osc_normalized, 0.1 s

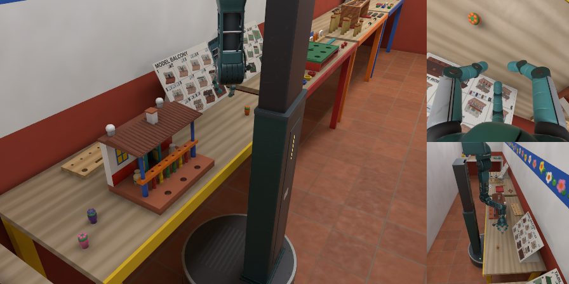R 206 -275 150, 4 -9 -100, 18 98 -8, 43, tips 0 -30 152, 25 15 152, -26 15 152. Base. Camera -396 1035 774, 39 -76 -53, -89 -46 0

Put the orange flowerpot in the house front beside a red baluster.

[-0.051, -0.098, -0.036, -0.025, -0.021, -0.067, 0.42, 0.000, 0.000, 0.000, 0.000, 0.000, 0.000, 0.000, 0.000, 0.000, 0.000, 0.000, 0.000]
